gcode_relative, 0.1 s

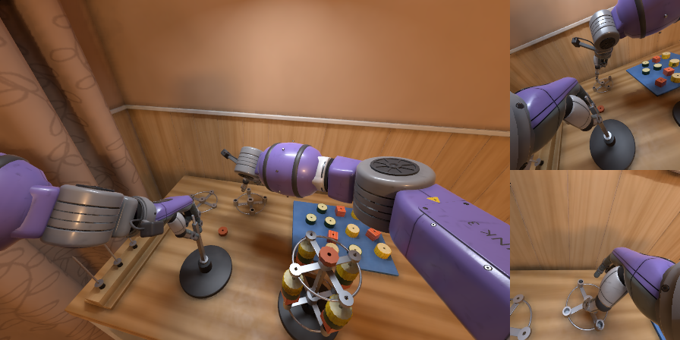R 646 18 104, 22 30 -93, 80 -60 0, 34, tips 15 13 125, 15 80 126, 6 44 75, -10 40 66. L 384 137 169, 2 -26 -96, -98 17 -6, 0, tips 17 -41 123, 16 -59 125, 7 -45 63, -10 -43 56. Base. Camera 114 0 533, 82 0 -57, 0 -100 0

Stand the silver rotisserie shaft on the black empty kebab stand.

T1 G91 G1 X0.0 Y0.0 Z0.0 A0.0 B0.0 C0.0 S34.2
T2 G91 G1 X-0.1 Y-0.1 Z4.6
T2 M100 (thumb) -1.5 13.2 8.9
T2 M100 (index) -2.4 -12.8 9.0
